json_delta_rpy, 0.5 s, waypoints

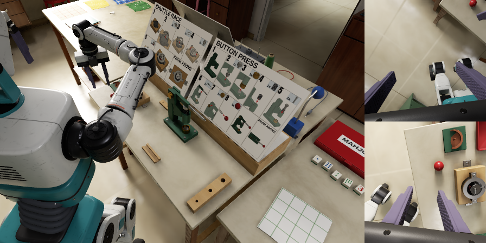R 502 -20 146, -1 0 -100, 46 -89 0, 52. L 379 225 343, 0 0 -100, 0 -100 0, 128. Base. Camera -284 -491 833, 65 8 -75, 12 -99 0

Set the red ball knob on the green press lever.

{"right": {"position": {"x": 60.3, "y": -7.8, "z": -93.6}, "rotation": {"roll": 0.0, "pitch": -0.4, "yaw": 0.0}}}
